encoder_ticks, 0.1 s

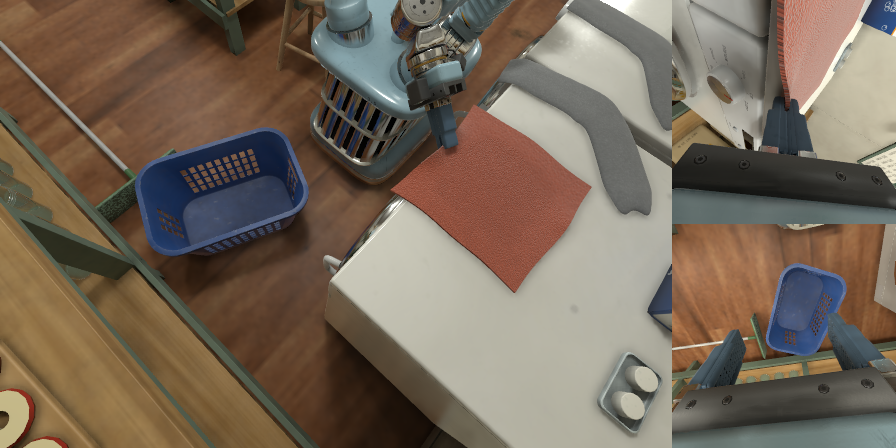R joints -55 15 -43 60 -10 113 9, 425 -203 951, 0 0 -100, 0 100 0, 94. L joints 11 -4 21 112 -84 74 20, 472 415 867, 39 79 -46, 1 50 87, 3. Torso joints 246. Camera 876 478 1371, -28 -19 -94, -67 74 5
1426,2222,1559,2726,1933,3335,2147,94,2168,2007,2286,3318,1095,2893,2277,3,246

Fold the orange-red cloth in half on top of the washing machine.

1426,2222,1559,2726,1933,3335,2147,94,2178,1982,2257,3247,1230,2831,2171,0,246
